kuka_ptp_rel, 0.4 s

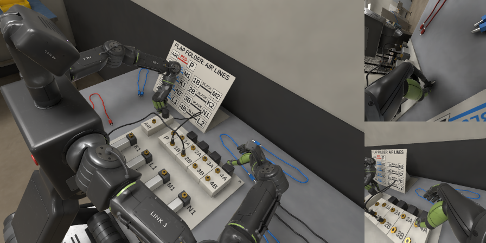R joints 60 82 -65 95 130 -48 -3, 468 -333 158, -11 67 -73, 99 17 1, 60, tips 15 10 125, 21 84 125, 4 85 125, -12 85 122, -28 87 110. L joints 85 18 -116 46 -43 96 14, 496 144 8, 0 -34 -94, 100 0 0, 1, tips 15 -35 124, 16 -59 125, 6 -44 70, -10 -40 62, -21 -39 56. Torso joints 413. Base. Camera -28 -564 826, 48 51 -71, 76 -64 6

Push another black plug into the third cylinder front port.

R: GRIP(59.9)
L: PTP_REL {A1 0.20, A2 0.09, A3 -0.26, A4 0.41, A5 -0.16, A6 -0.07, A7 0.43}
L: GRIP(0.1)
L: SET_middle({middle_x 0.1, middle_y -0.3, middle_z -4.8})
L: SET_ring({ring_x 0.1, ring_y -0.9, ring_z -3.0})
L: SET_little({little_x -0.3, little_y -2.0, little_z -3.3})
